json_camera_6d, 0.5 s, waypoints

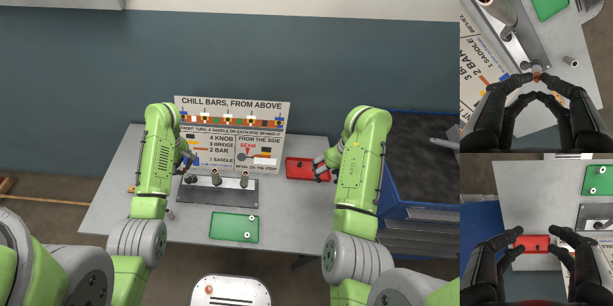R 324 75 705, 0 57 82, -100 -6 4, 40, tips 18 -28 147, 18 28 147, -18 28 146, -18 -28 146. L -179 52 771, 0 58 82, -58 67 -47, 9, tips 18 13 147, 18 -12 146, -18 -5 147, -18 6 147. Base. Head 5 55. Camera 1645, 0 -57 -82
{"right": {"position": [0.324, 0.075, 0.705], "rotation": [-0.076, 0.819, -0.568, -0.997, -0.062, 0.044], "gripper": 0.040, "thumb": [0.018, -0.028, 0.147], "index": [0.018, 0.028, 0.147], "middle": [-0.018, 0.028, 0.146], "ring": [-0.018, -0.028, 0.146]}, "left": {"position": [-0.179, 0.052, 0.771], "rotation": [0.817, 0.471, -0.332, -0.576, 0.669, -0.470], "gripper": 0.009, "thumb": [0.018, 0.013, 0.147], "index": [0.018, -0.012, 0.146], "middle": [-0.018, -0.005, 0.147], "ring": [-0.018, 0.006, 0.147]}, "base": [0.000, 0.000, 0.000], "head": [0.086, 0.959]}

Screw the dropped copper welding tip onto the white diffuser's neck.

{"right": {"position": [0.324, 0.075, 0.705], "rotation": [-0.076, 0.819, -0.568, -0.997, -0.061, 0.044], "gripper": 0.040, "thumb": [0.018, -0.028, 0.147], "index": [0.018, 0.028, 0.147], "middle": [-0.018, 0.028, 0.146], "ring": [-0.018, -0.028, 0.146]}, "left": {"position": [-0.174, 0.047, 0.774], "rotation": [0.534, 0.694, -0.483, -0.845, 0.438, -0.306], "gripper": 0.000, "thumb": [0.018, 0.002, 0.143], "index": [0.018, 0.000, 0.140], "middle": [-0.018, 0.010, 0.139], "ring": [-0.018, -0.009, 0.139]}, "base": [0.000, 0.000, 0.000], "head": [0.087, 0.959]}
